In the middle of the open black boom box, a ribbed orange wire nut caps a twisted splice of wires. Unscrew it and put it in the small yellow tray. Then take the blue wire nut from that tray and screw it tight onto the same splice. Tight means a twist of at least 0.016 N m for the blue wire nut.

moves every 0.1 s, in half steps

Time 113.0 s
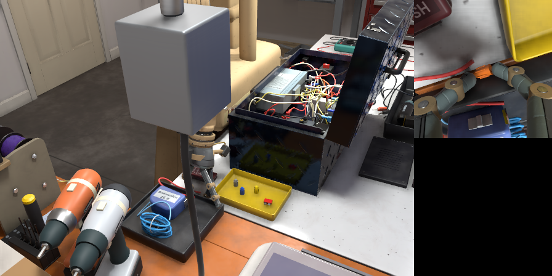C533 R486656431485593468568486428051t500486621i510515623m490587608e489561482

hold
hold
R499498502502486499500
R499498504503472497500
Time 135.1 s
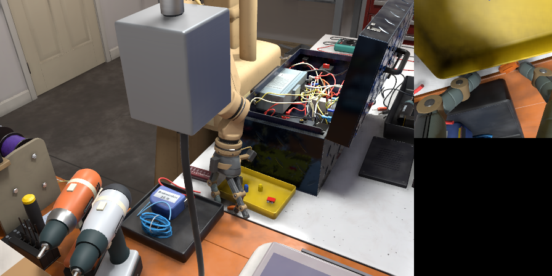C533 R501657426485596478567494426060t500490622i510541623m490587607e496573481

R498500501
hold
Rt500501500
Rt500502498
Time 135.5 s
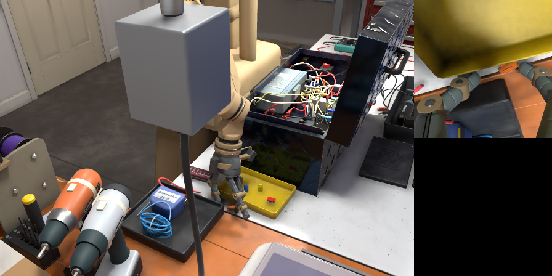C533 R501657426485597479567494426060t500490622i510541623m490587607e496573481

R498500501499500498500t500503498
R504498499501498496500t500502498
R509496495502498491500t500499500
R513498494504498491500t500498501
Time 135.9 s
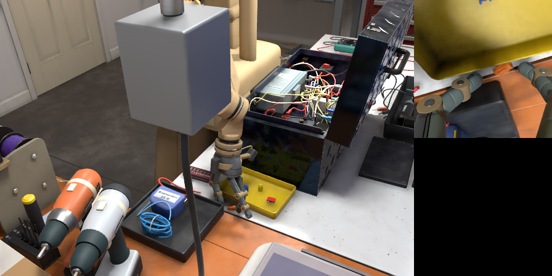C533 R503656425489597479567492427058t500492620i510541623m490587607e496573481

R515500494504498491500
R515500494502498493500
R513500494503498497500t500499501
R509500495
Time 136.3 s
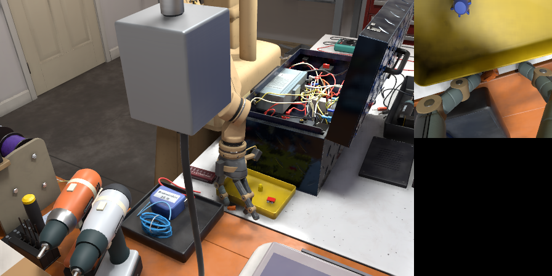C533 R506657423493598482568492427060t500490622i510541623m490587607e496578481

R505500496496496501500
R503498495492496502500
R500498494492496502500
R500500494492496502500
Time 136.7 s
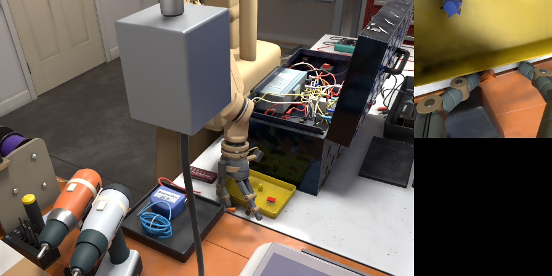C533 R507657422492597477570489430061t500490622i510541623m490587607e497578481

R500500494490496503500
R498500494493496504500
R498500492495494504500t500501499
R500500492494496502500
